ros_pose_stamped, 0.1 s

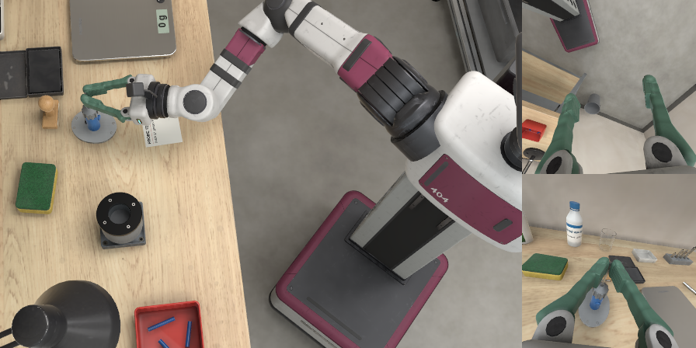R 317 -667 144, 49 -85 -21, -86 -50 0, 3. L 271 287 262, 0 0 -100, 0 100 0, 100. Camera 675 -157 1354, -34 -13 -93, -60 79 11
right_pose: {position: {x: 0.3169, y: -0.6670, z: 0.1436}, orientation: {x: 0.674, y: -0.386, z: 0.546, w: 0.315}}
right_gripper: {position: 0.0027}
left_pose: {position: {x: 0.2706, y: 0.2874, z: 0.2621}, orientation: {x: 0.000, y: 1.000, z: 0.000, w: 0.000}}
left_gripper: {position: 0.1000}

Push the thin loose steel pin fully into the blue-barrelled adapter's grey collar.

right_pose: {position: {x: 0.3170, y: -0.6671, z: 0.1375}, orientation: {x: 0.674, y: -0.386, z: 0.546, w: 0.315}}
right_gripper: {position: 0.0000}
left_pose: {position: {x: 0.2707, y: 0.2873, z: 0.2621}, orientation: {x: 0.000, y: 1.000, z: 0.000, w: 0.000}}
